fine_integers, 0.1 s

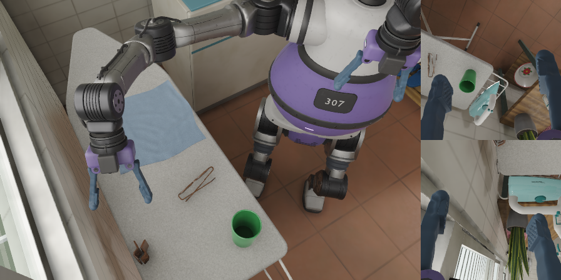R 674 -445 1157, 52 21 -83, -38 93 0, 94. L 377 -10 1295, 0 0 -100, 0 100 0, 100. Camera 891 -199 1829, -51 -13 -85, -25 97 0
67363,-44519,115733,-4909,25107,1458,9377,37657,-972,129493,9,-31406,34,10000

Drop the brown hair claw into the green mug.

67959,-44365,112258,-4907,25080,1457,6192,37664,-978,129486,5,-31405,29,10000
